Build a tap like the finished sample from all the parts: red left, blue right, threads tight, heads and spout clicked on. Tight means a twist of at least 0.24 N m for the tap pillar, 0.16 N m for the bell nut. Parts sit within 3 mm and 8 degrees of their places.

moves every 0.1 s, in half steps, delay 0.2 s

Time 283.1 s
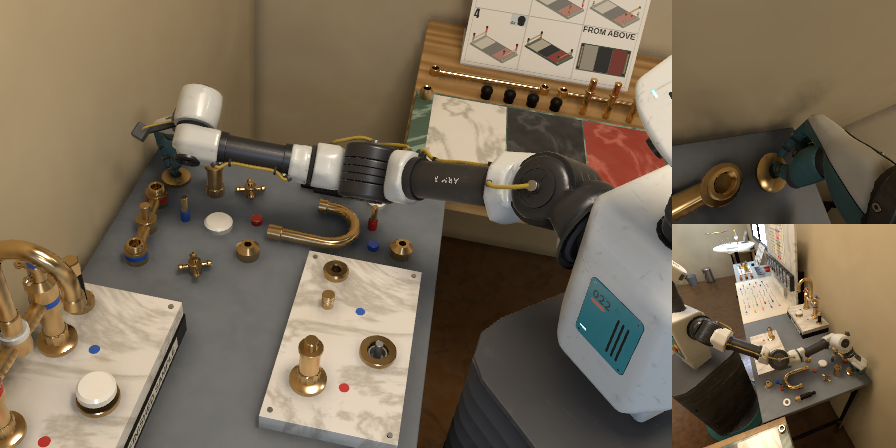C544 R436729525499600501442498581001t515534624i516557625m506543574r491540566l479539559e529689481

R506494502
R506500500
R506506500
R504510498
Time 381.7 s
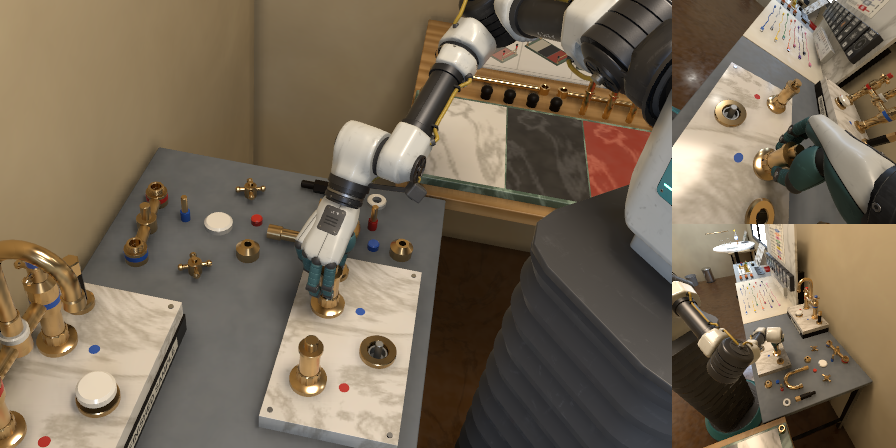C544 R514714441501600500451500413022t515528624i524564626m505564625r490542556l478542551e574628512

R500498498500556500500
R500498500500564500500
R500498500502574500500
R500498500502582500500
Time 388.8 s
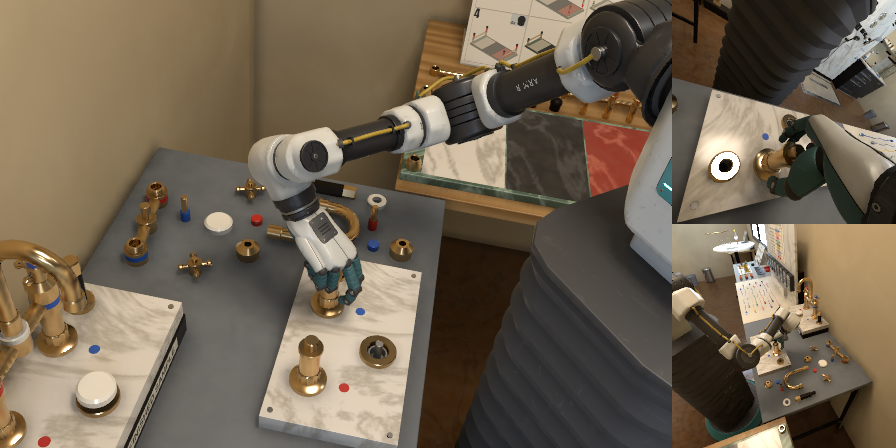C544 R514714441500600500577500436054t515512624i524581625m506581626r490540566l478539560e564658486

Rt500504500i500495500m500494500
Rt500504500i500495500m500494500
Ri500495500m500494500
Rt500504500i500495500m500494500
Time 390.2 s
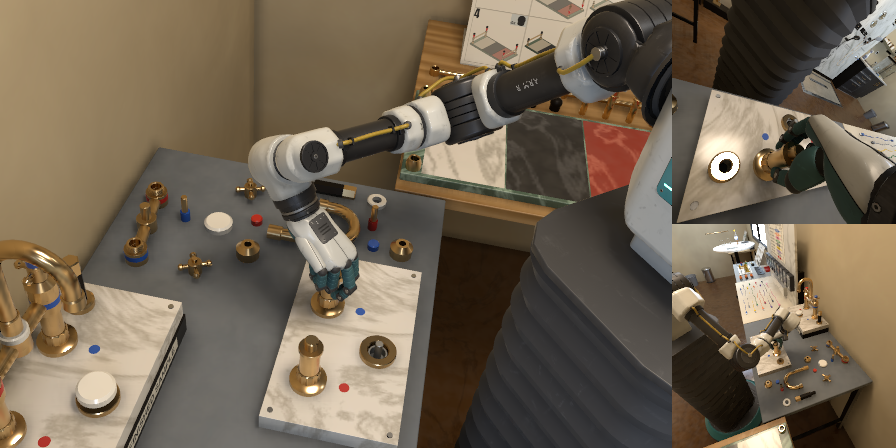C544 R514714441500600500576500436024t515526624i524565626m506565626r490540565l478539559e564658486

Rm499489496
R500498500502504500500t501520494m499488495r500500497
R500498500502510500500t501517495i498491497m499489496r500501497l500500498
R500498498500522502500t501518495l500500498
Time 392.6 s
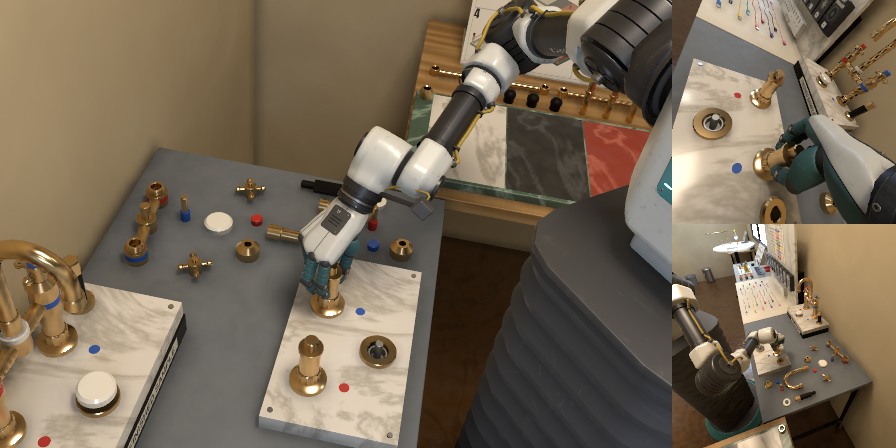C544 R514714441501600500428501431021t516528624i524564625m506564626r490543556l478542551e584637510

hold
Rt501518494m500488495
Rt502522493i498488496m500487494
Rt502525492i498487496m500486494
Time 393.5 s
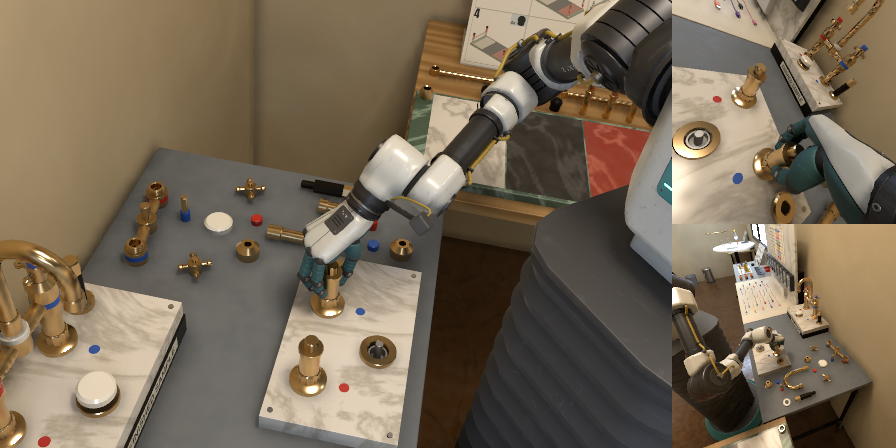C544 R514714441500600500411500454022t515527624i525564625m507564625r490543556l478542551e594647504

R500500498
hold
hold
R500500500500526500500
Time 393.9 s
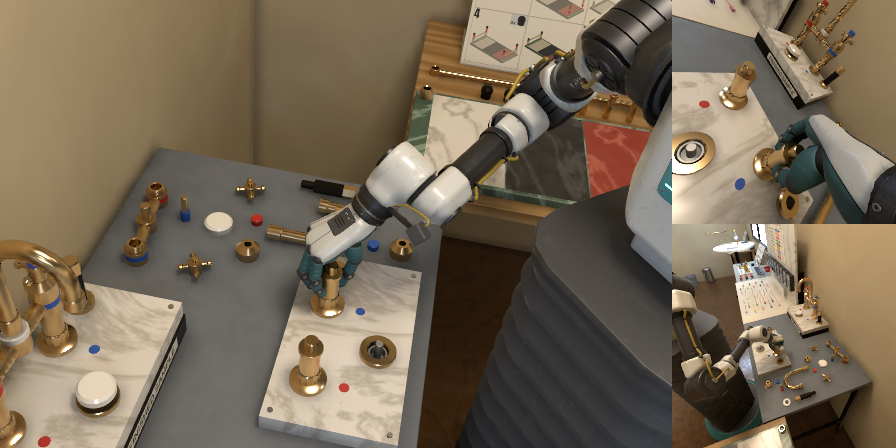C544 R514714440500600500407500464021t514528624i525564625m507564626r490543556l478542551e600655498

R500500500500548500500t504525491i497487495m499485493
R500500498500542500500
hold
hold
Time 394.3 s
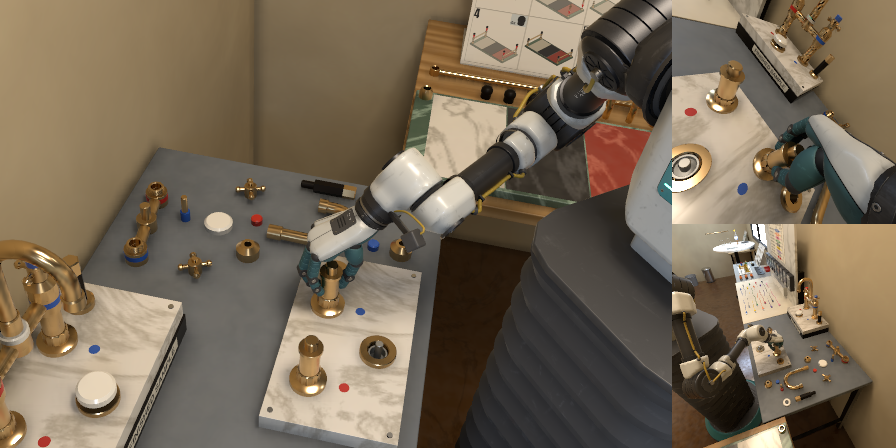C544 R514714440500600500402500482021t515528624i525564625m507564625r490543556l478542551e604660492

hold
R500498500500526498500
R500498500500548500500
R500498498502542500500
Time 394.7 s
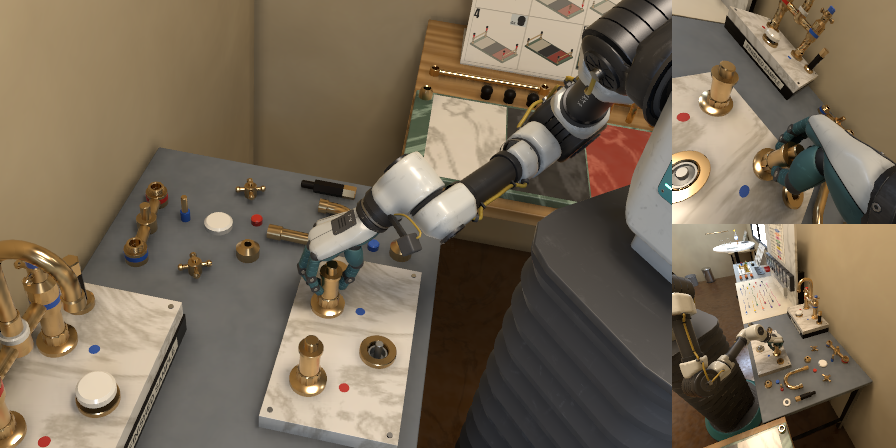C544 R514714441500600500401500486021t515528624i525564625m507564625r490543556l478542551e605663488

R500498498502518500500
Rt502522493i497487496m499487495
Rt502520494i497489497
Rt502522493i497488496
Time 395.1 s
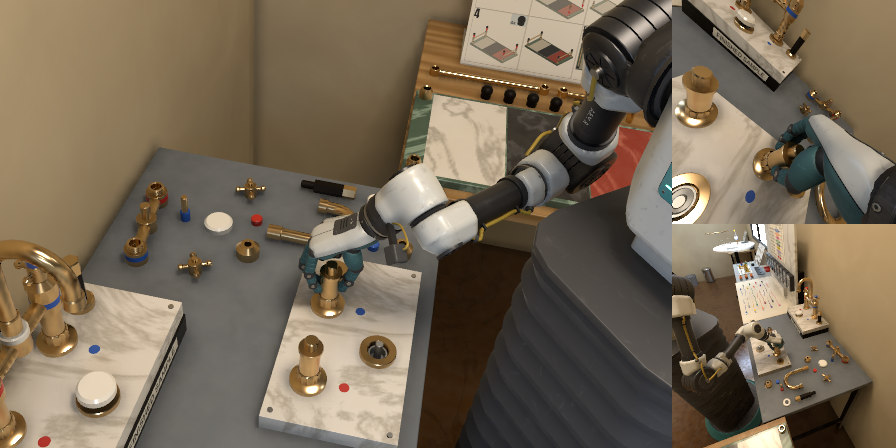C544 R514714440500600500400500510022t516528624i524564625m507564625r490543556l478542551e609670477

Rt502525491i497486495m499486494
hold
R500498498500514500500i498486495
R500498500500540500500
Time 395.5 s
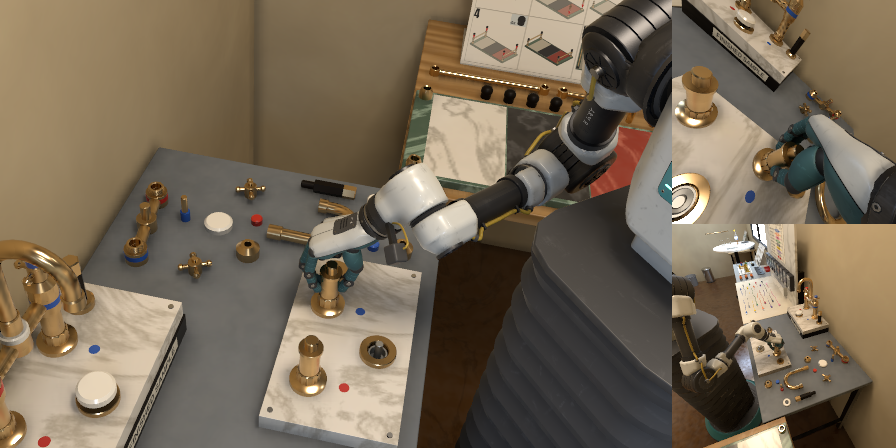C544 R514714440500600500400500510022t517527624i523564625m506563625r490543556l478542551e609670477

R500498498500546500500
R500498498502528500500
Rt500522493i498488496m500489495
Rt499517495i498491497m501491497
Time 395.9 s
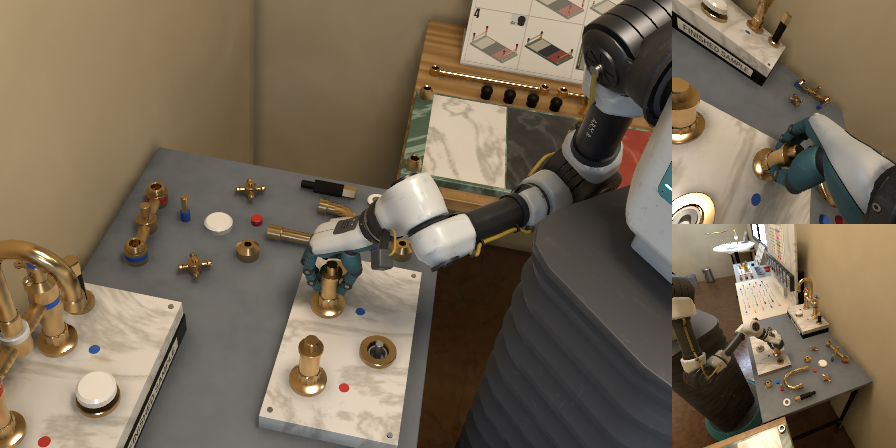C544 R514714440500600499404501529021t517527624i524564625m505563625r490543556l478542551e610674468

Rt499518494i498490497
Rt500521493i498488497m500489496
Rt500524492i498487496m500488495
R500498498500504500500t500526491i498486495m499487494
R500498498500526500500
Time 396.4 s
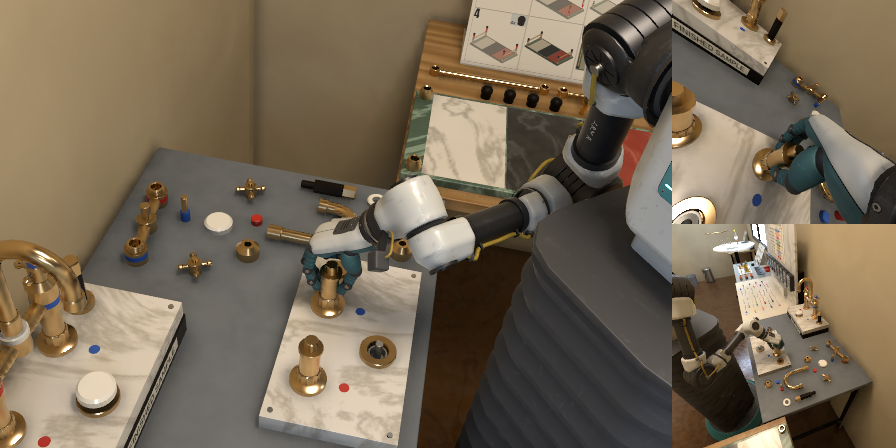C544 R514714441500600500406500533022t517527624i524564625m506563625r490543556l478542551e610675466

R500496498500546500500
R500496498500538500500
Rt499518494i498491497m501491496
Rt500518495m501491497
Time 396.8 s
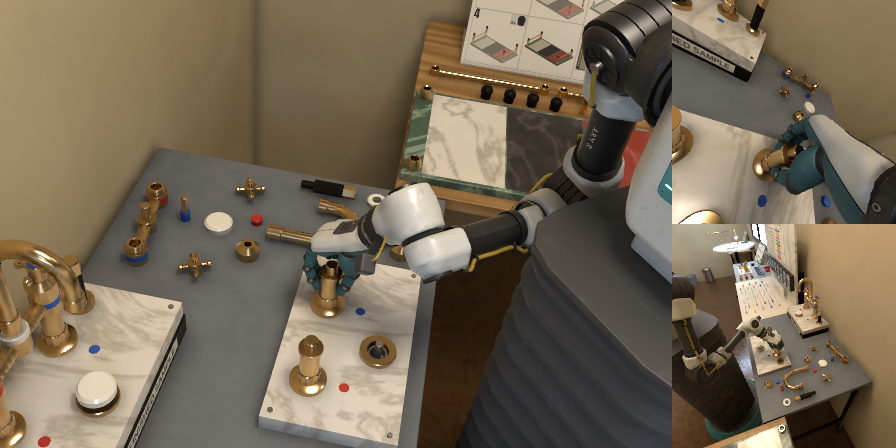C544 R514714440500600499414501551021t515527624i524563625m505563625r490543556l478542551e609677460

Rt501518495i498492498
Rt501520494i498491497m500490496
Rt501523493i498490497m499489496
Rt501525492i497488496m499488495
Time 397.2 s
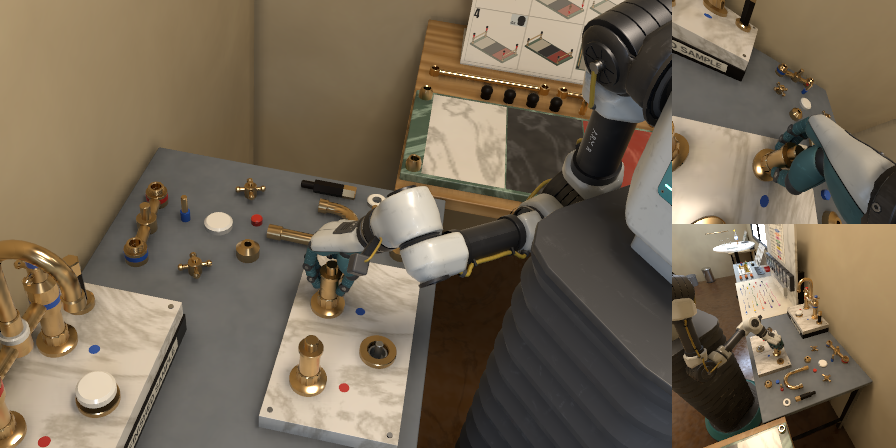C544 R514714440500600499416501554022t515526624i524563625m506563626r490543556l478542551e609678457

R500496498502514500500t502526491i497487495m499487494
R500498498500540500500
R502498498500546500500
R502498498500528500500t502523493i498489497m500489496
Rt502518495i499492498m500491497
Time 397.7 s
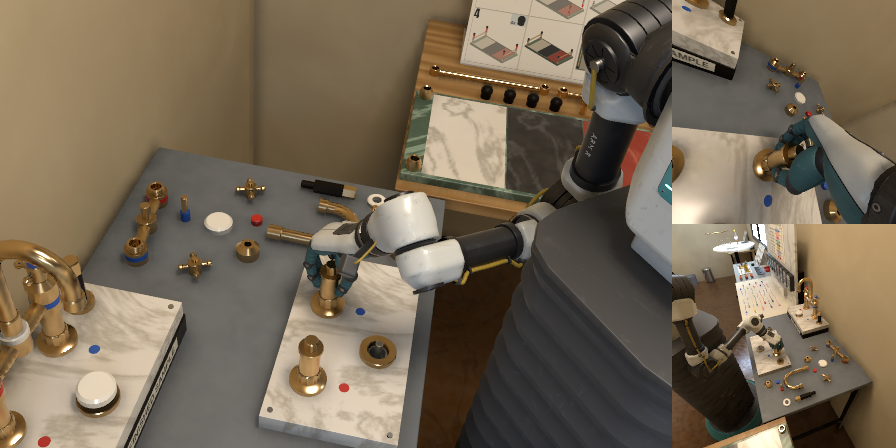C544 R514714440500600499425501567022t515527624i524563625m506563625r490543556l478542551e607679453

Rt503520494i498490497m500489496
Rt503523492i498488496m500488495
Rt503526491i498487495m500486494
hold
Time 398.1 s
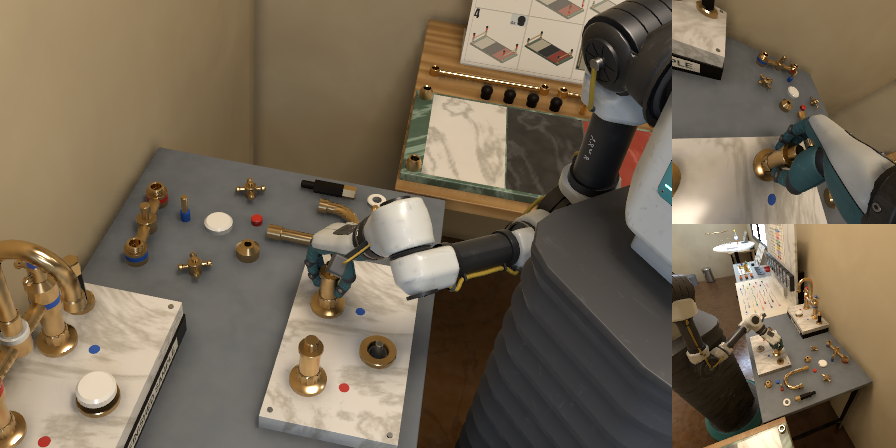C544 R514714440500600499430500572022t514527624i524564625m506564626r490543556l478542551e606680450

R502498498500506500500
R502496498500528500500t502518495i498491497m500490496
R502496498500546500500t503520494i497490497m500489496
R502496498500538498500t503523493i497489497m499488495
R502496498500518498500t504526491i497487496m499486494
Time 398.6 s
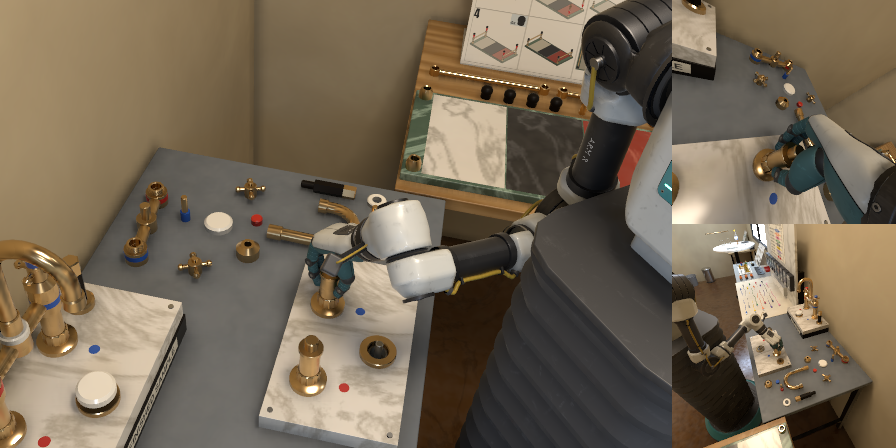C544 R514714440500600499439500579022t514527624i525563625m507564626r490543556l478542551e605680448

Rt505526491
Rt506526491
hold
hold
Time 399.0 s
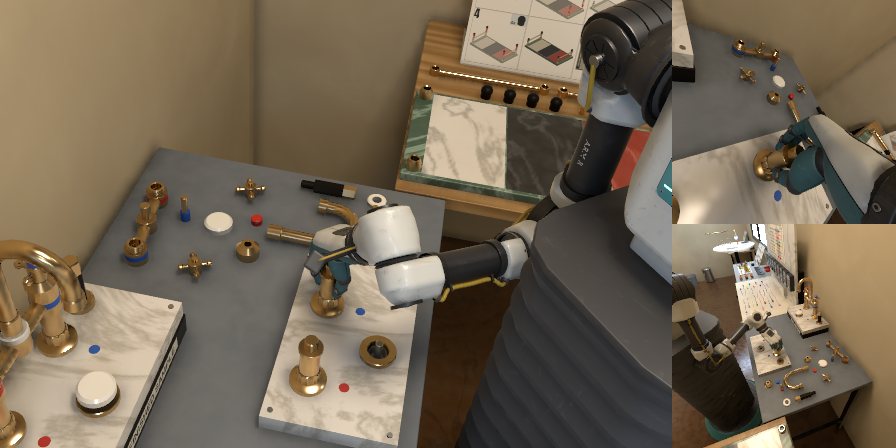C544 R513714440501600499449501586022t513527624i524563625m506564626r490543556l478542551e601681445

Rt503514496i499494498m500493497
R500496498t499500500i500499500m500499500
Rt500498500i500502500m500502500
Rt500496500i500504500m500504500
Rt501491500i500511500m500512499r500499502l500499501
Rt501487500i500515500m500514499r500500504l501497503
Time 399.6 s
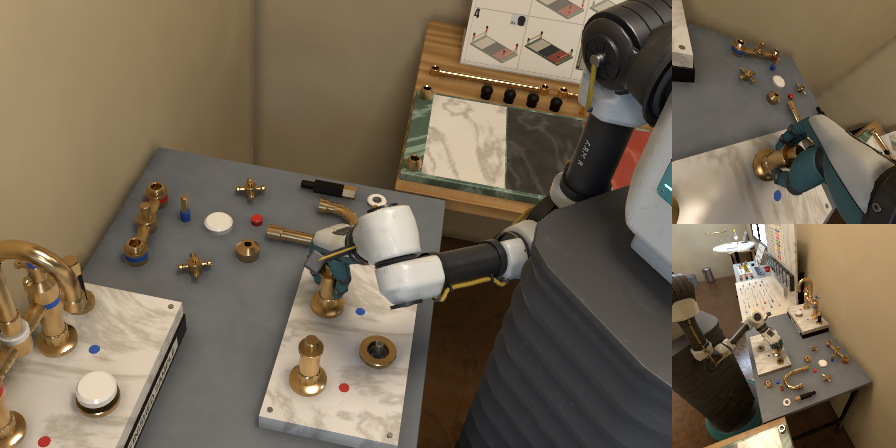C544 R513714440501600499449501586025t513525624i524564625m507565626r490543556l478542551e601681445

Rt501492500i500510500m500510499r500499504l500499504
Rt501497500r500497504l500499503
Rt501501500r500497504l500499506
Rm500499500r500499504
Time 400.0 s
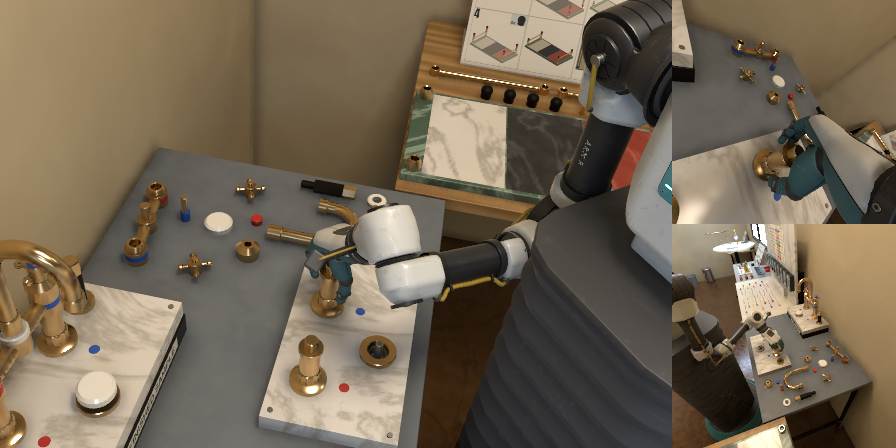C544 R514714440501600499449501586050t514514624i524579625m507579625r490542560l478540554e601681445

R500498498502494500500r500500504
R502498498502482500500r500500502
R502498498500468500500r500500502
R502498498500456500500
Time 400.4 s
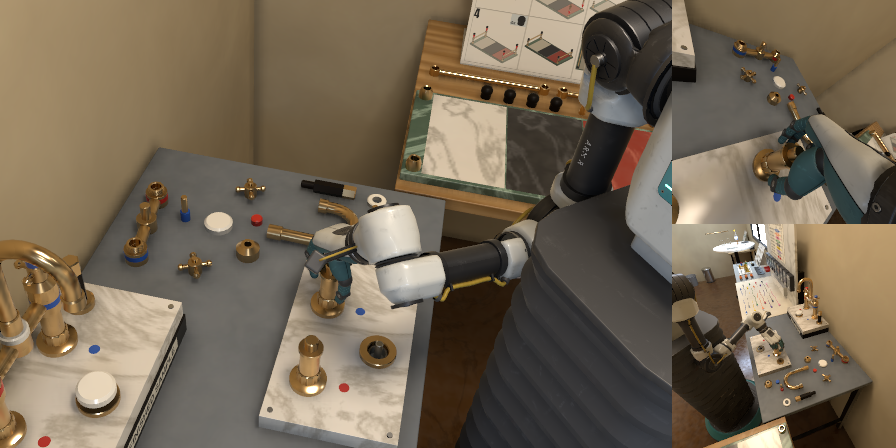C544 R513714440501600500447500585049t515515624i524578625m507578625r490540565l478539559e601681445

R502496498500434500500
R502498500500410500500
R500498500498394500500
R500498498498390500500
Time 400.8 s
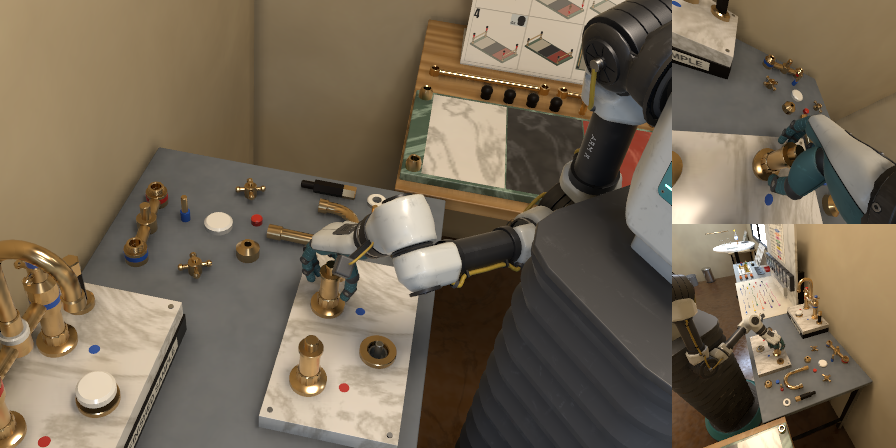C544 R514714440501600500420501560048t515515624i524578625m507578625r490540566l478539559e606679452

R500496498498392502500
R500496496498396500500
R502496494498404500500
R500498494498422500500
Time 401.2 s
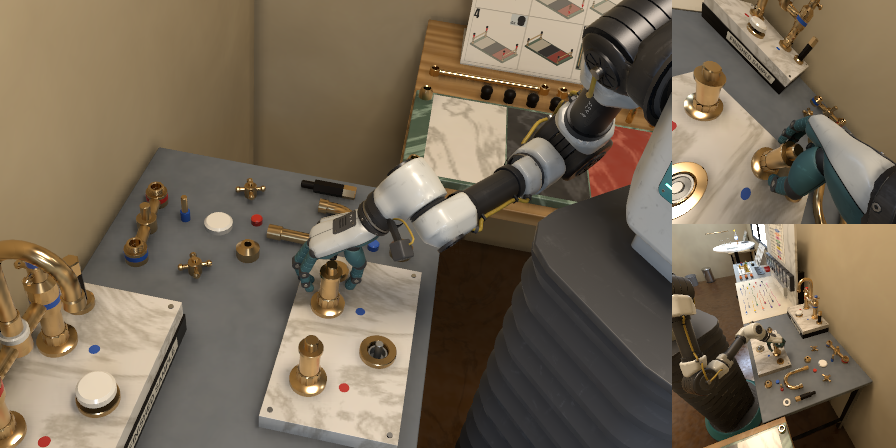C544 R514714441501600501400501500048t515515624i524578625m507578625r490540566l478539559e607667482

R500498496498442500500
R498498496498468500500
hold
hold
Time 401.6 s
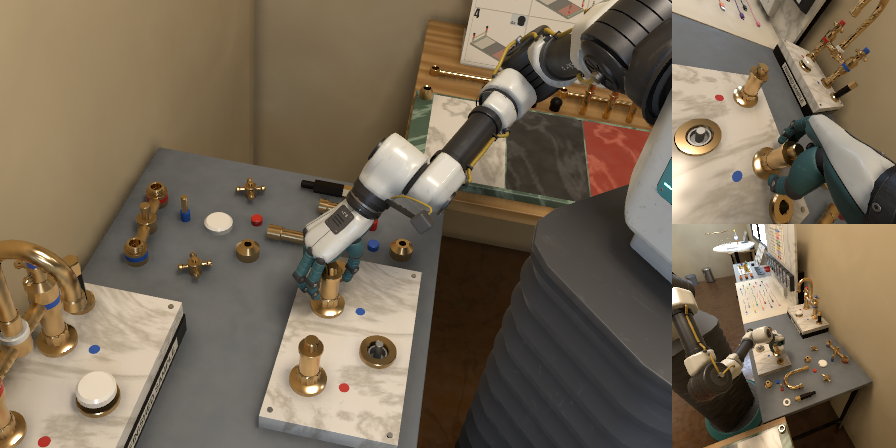C544 R514714441500600501415500447048t515515624i524578625m507578625r490540566l478539559e593646505

hold
hold
hold
hold
R498500496
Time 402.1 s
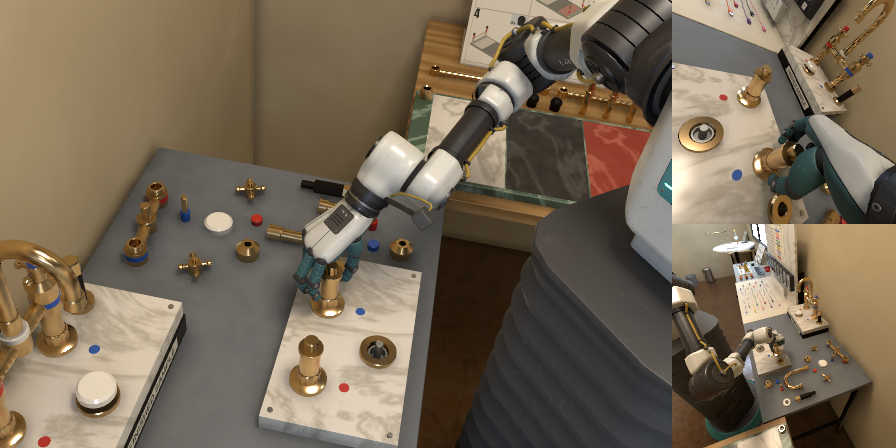C544 R514714441500600500418500443048t515515624i524578625m507578625r490540566l478539559e591644507

hold
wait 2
Rt500505500i500495500m500496500
hold
Ri500495500m500496500
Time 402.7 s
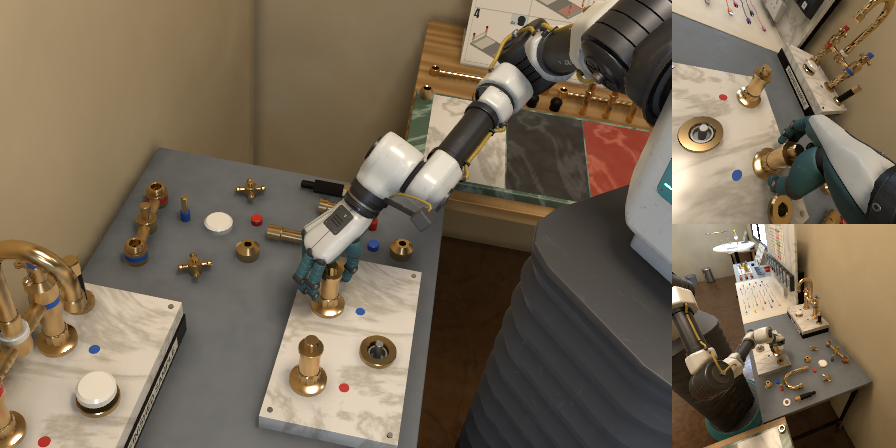C544 R514714441500600500418500443048t515515624i524578625m507578625r490540566l478539559e591644506

Rt500504500i500495500m500496500
Ri500495500m500496500
Rt500503500i500495500m500496500
Rt500503500i500495500m500496500
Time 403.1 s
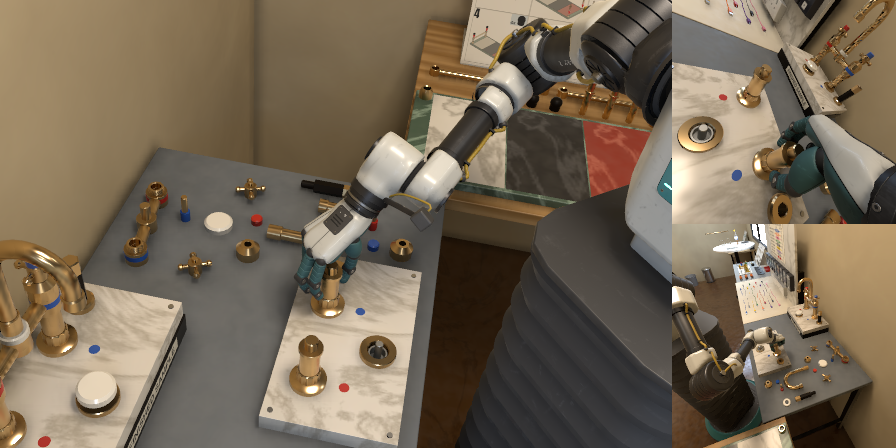C544 R514714441500600500418500443037t515521624i524572625m507573625r490540566l478539559e591644506

Rt500504500i500495500m500496500
Ri500495500m500496500
Rt500504500i499500500m500496500
Rt500504500m500496500
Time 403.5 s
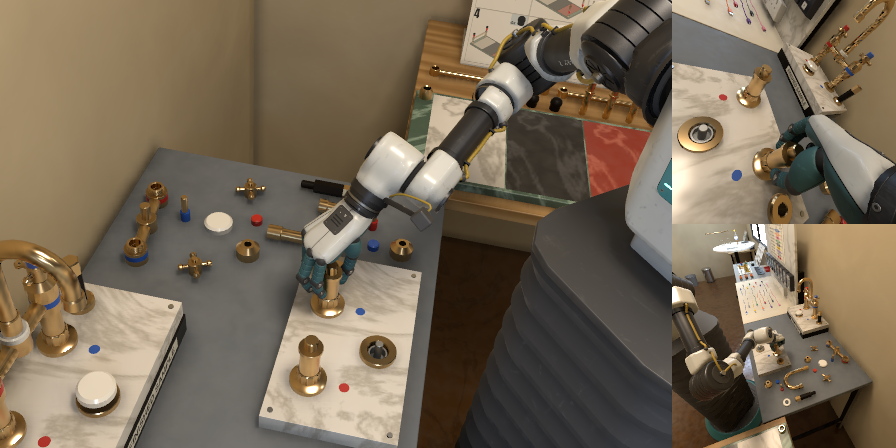C544 R514714441500600500418500443028t515524624i524566626m507568625r490540566l478539559e591644506

Rt500499500m500496500
Rt500506499i500494499m499498499
Rt501519495i499488497m499492497r500500497l501501498
Rt502525492i499487496m499490495
Rr500500497l501501497
Rt502524492i498487496m500489496r500500497
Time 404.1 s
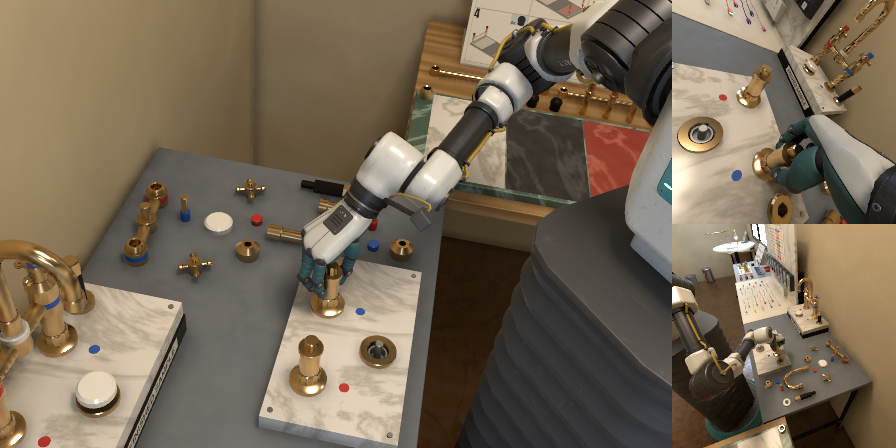C544 R514714441500600500418500443023t515527624i524565625m506564625r490540565l479539558e591644506

R500498498502502500500t502524492i498486496l501500498
R500498496502516500500t502525492m500488496r500500497l500500498
R502498496500528498500t502525491i497485495m499488495r500500497l500500498
R502498496500524498500t503526491l500500498
Rt505529489i497484495m499485494r500501497l500501498
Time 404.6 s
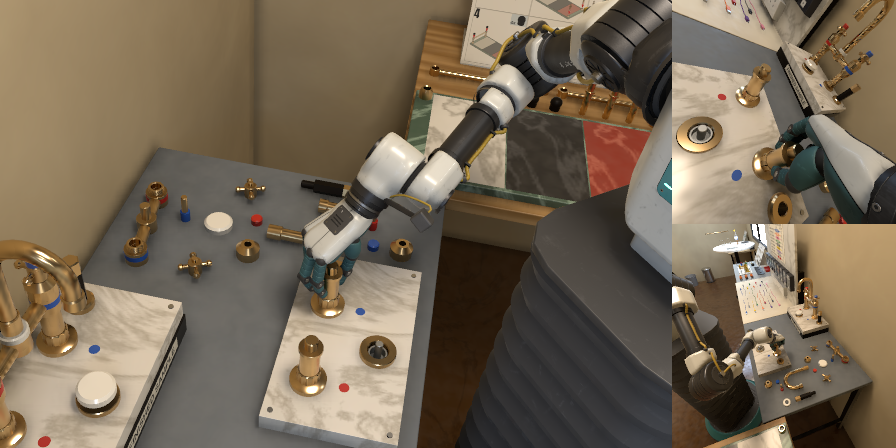C544 R514714441500600500416500446022t515528624i525564625m507564625r490540561l479540555e593646505

Rt507532487i497482494m500483492l500501498
R500498500t508532487r500501498l500501498
Rr500501498
Rl500501499
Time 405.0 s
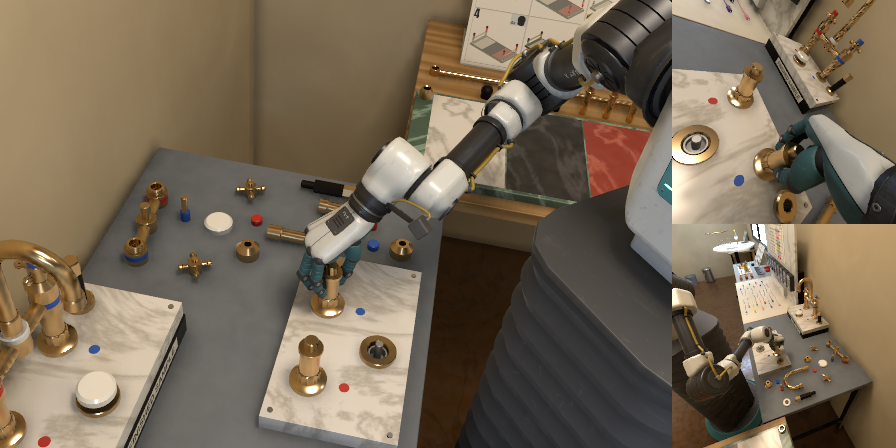C544 R514714440501600500411501455021t512528624i524564625m506565625r490541558l478541553e596650502

hold
R502498498500508500500t508532487r500502499
R502498498500524500500
R502498498500528500500
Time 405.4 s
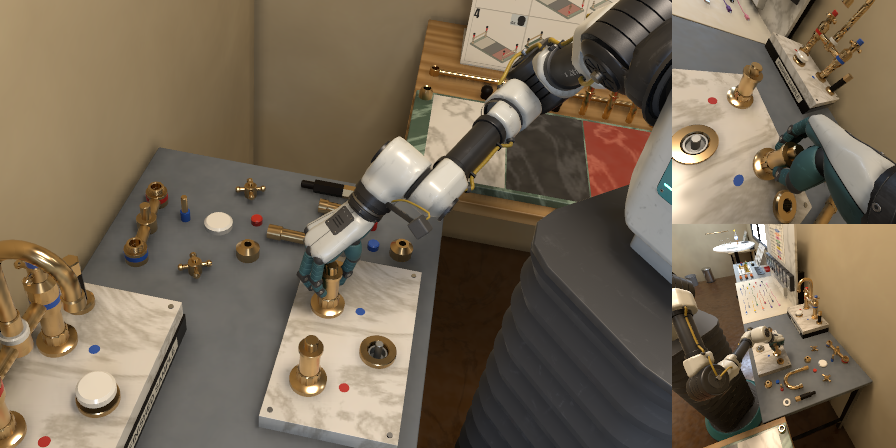C544 R514714441501600500411501455021t513528624i524564626m508565625r490542556l478542551e596650502

R502498498502518500500
hold
Rt511532487
hold
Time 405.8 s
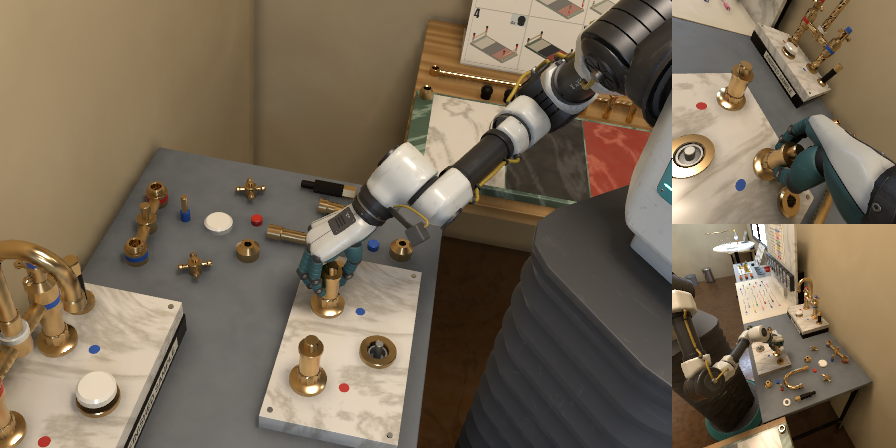C544 R514714440500600500406500467021t512528624i524564626m508565625r490543556l478542551e600655497

hold
R500498498500516500500
R500498498500530500500
R500498496500526500500t511533486
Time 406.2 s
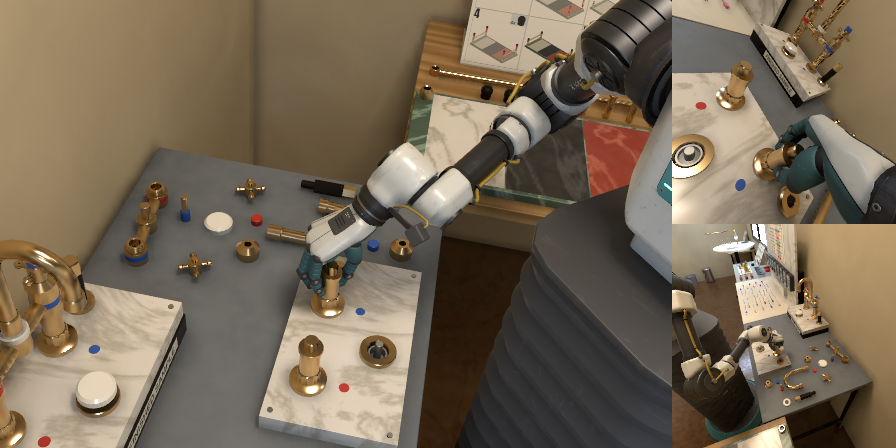C544 R514714441500600500405500468021t513528624i524564626m508565625r490543556l478542551e601656497

hold
R500498498t514533486m497482492
hold
hold
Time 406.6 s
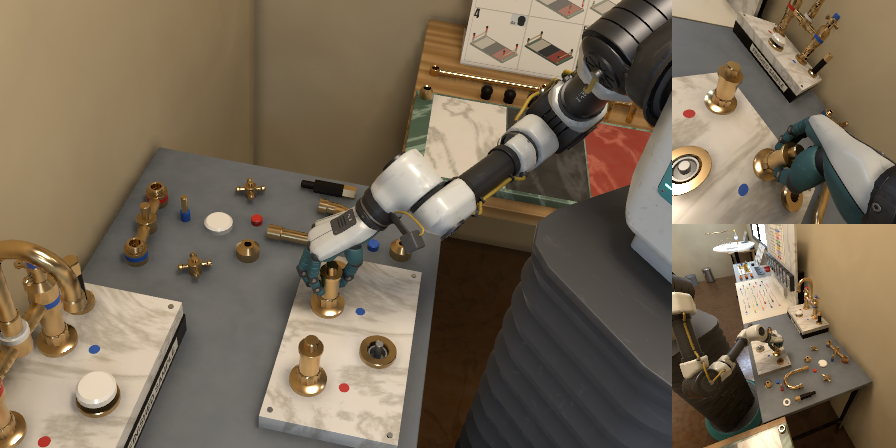C544 R514714440500600500402500481021t511528624i524563625m508565625r490543556l478542551e604661491

R500498498502518498500
R500496498502530498500t514533486i496481493m501485493
R500496498500526500500
hold
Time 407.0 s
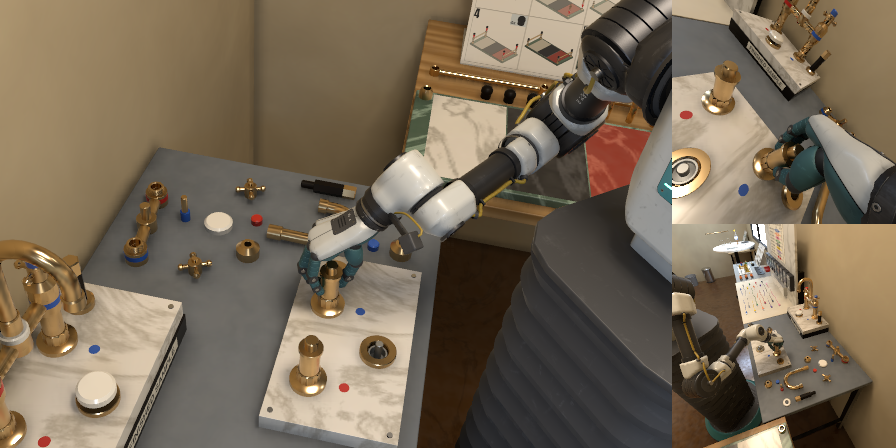C544 R514714441501600500401501487020t512528624i525564626m505563625r490543556l478542551e605662489

hold
Rt515533486
hold
hold
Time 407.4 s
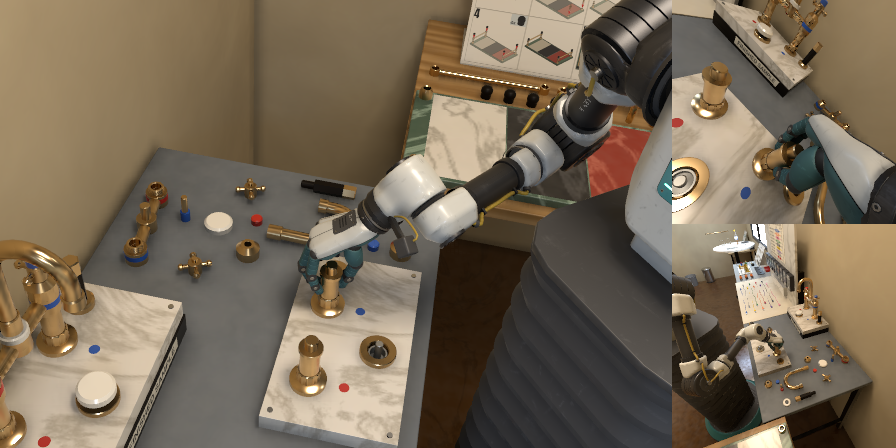C544 R514714441500600500400500494021t512528624i525564626m507564625r490543556l478542551e607665485

Rt516533485i496480492m499484492
R502498496502506500500
R500498496502518500500
R500498496500530498500
R500498496500526498500t517533486i494480492
hold
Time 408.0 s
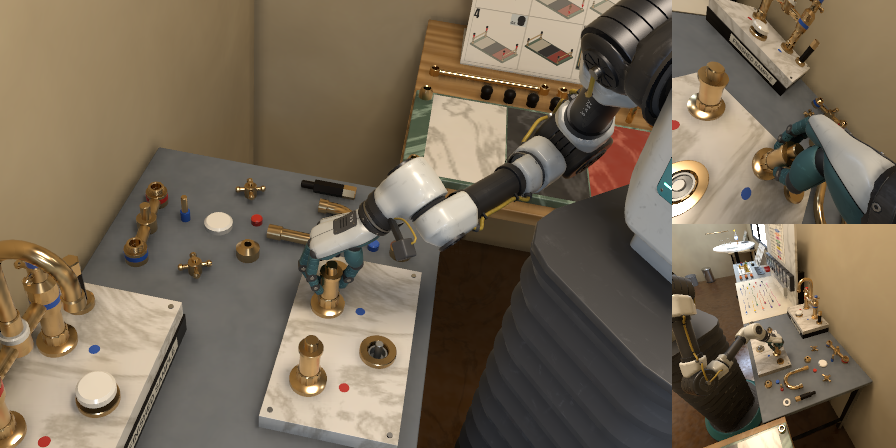C544 R514714441500600500400500500020t512529624i526563626m507564625r490543556l478542551e608667482

hold
R500498498500504500500
hold
hold
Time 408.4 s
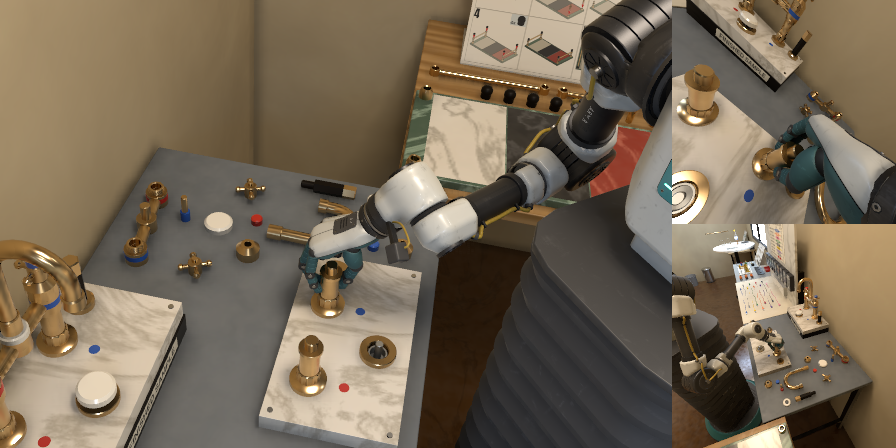C544 R514714441501600500400501508020t512528624i524564626m507563624r490543556l478542551e609669478

hold
R500498494500518500500
R500498494500530500500
R500496494500528500500
hold
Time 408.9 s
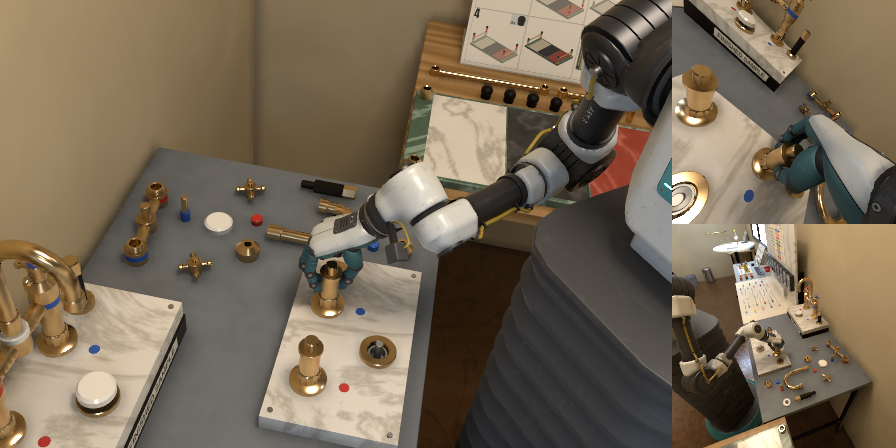C544 R514714441500600500401500511020t512528624i524564626m507563624r490543556l478542551e609670476

hold
hold
R500498494500518500500t519533485i496478491m499486494
R500498494500530500500
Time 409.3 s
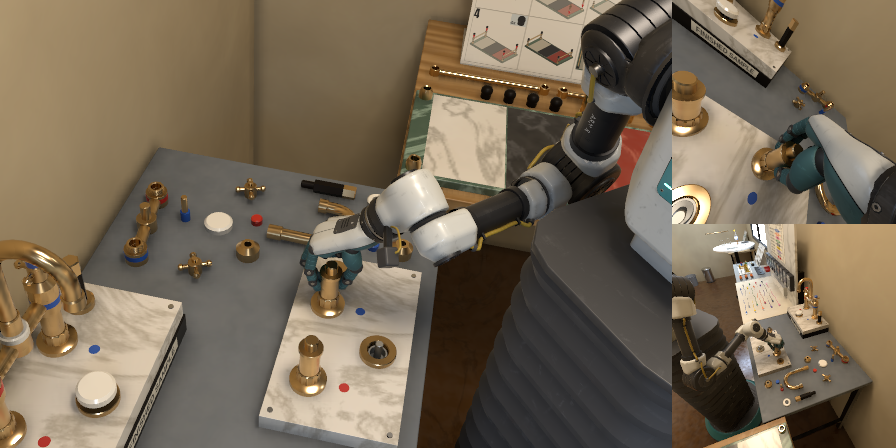C544 R514714441500600500402500522020t511529624i524564626m506563624r490543556l478542551e610673471

R500498492500526500500
hold
hold
R498496490498504498500
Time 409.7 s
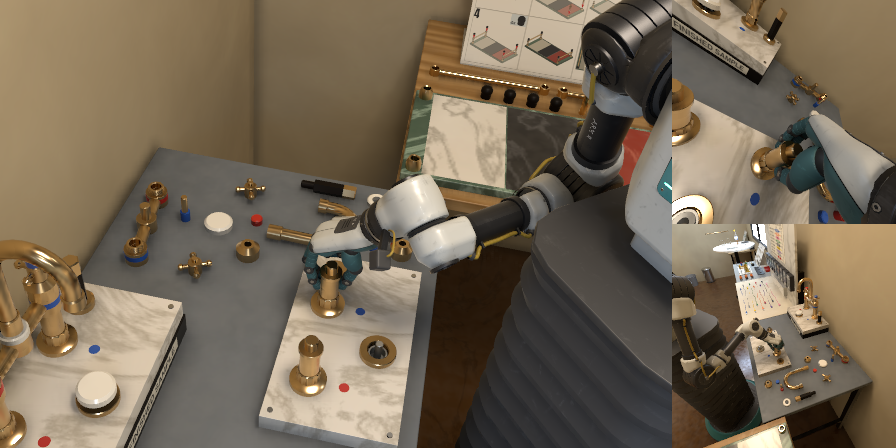C544 R514714441500600500405500532019t511529623i525565626m506561624r490543556l478542551e610675466

hold
hold
hold
Rt511517495i497488496m500494498
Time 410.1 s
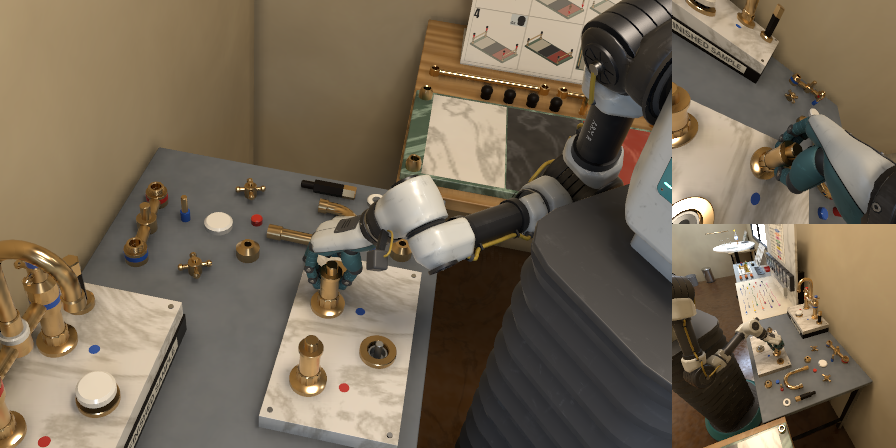C544 R514714441501600500406501535018t511530623i525565626m506561624r490543556l478542551e610675465

Rt500499500i500499500m500499500
Rt500498500i500502500m500502500
Rt501496500i500504500m500504500
R498498492t503491500i500510499m500511500r500499502l500499501
Rt504483500i499516499m500519500r500496503l500500503
Rt504487501i499511500m500519500r500499505l500499504
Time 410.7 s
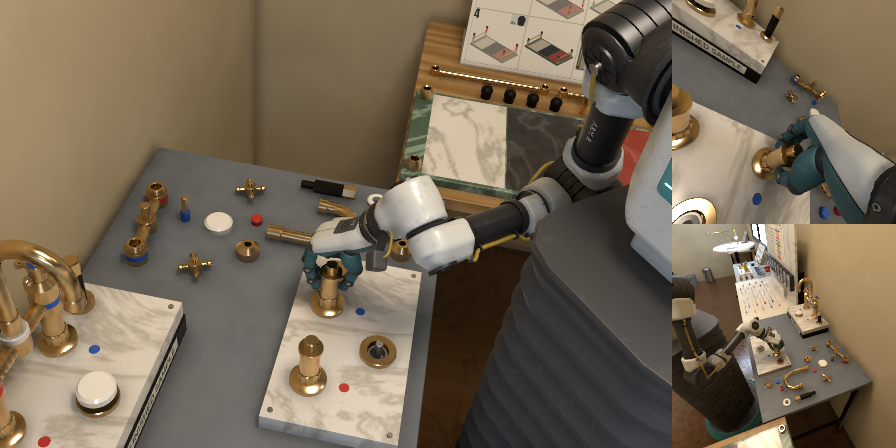C544 R514714441501600500407501536023t510527623i525567626m506564625r490543556l478542551e610675464

Rt503493501m500508501r500499504l501497504
Rr500500507l501498505
Ri500499500m500497500
Rt500501500
